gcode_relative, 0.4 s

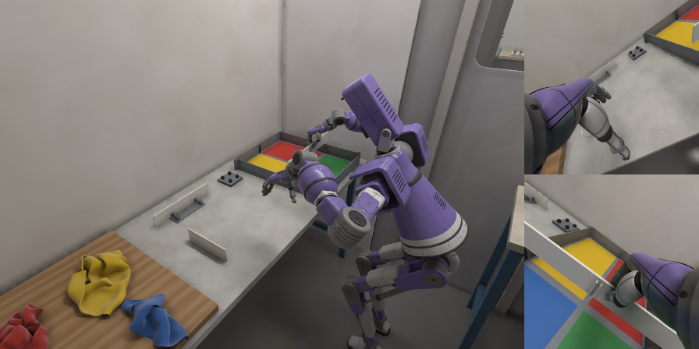R 563 -271 941, 10 10 -99, 99 12 11, 0, tips 15 40 124, 20 54 125, 4 52 125, -12 50 122. L 399 329 1022, 0 0 -100, -100 0 0, 96, tips 15 12 123, 21 -106 124, 4 -106 125, -13 -107 122. Base. Camera -144 1218 1760, 49 -70 -52, -82 -57 -2

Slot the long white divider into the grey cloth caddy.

T1 G91 G1 X6.0 Y-1.7 Z-6.2 A-0.2 B-0.2 C-0.9 S0.1
